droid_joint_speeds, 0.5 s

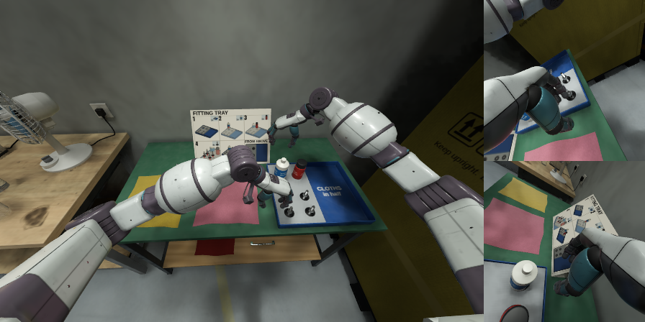R joints 69 44 -44 88 85 -75 -38, 755 -223 185, 0 0 -100, 37 93 0, 61, tips 21 17 153, 30 99 155, 6 99 155. L joints 62 26 -65 119 59 -72 -6, 473 -138 120, 1 0 -100, -10 100 0, 51, tips 21 -22 153, 34 -94 154, 9 -94 154. Torso joints 523. Base. Head -3 46. Camera 163 -3 679, 70 -3 -72, -5 -100 0

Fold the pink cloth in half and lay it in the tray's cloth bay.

[0.01, -0.27, -0.14, 0.06, -0.11, -0.01, 0.02, 0.49, 0.000, 0.000, 0.000, 0.000, 0.000, 0.000, 0.000, 0.000, 0.000, -0.07, 0.47, 0.10, 0.11, 0.38, 0.13, -0.48, 0.49, 0.000, 0.002, 0.000, 0.000, -0.002, 0.000, 0.000, -0.002, 0.000, 0.001, 0.000, 0.000, 0.000, 0.00, 0.00]
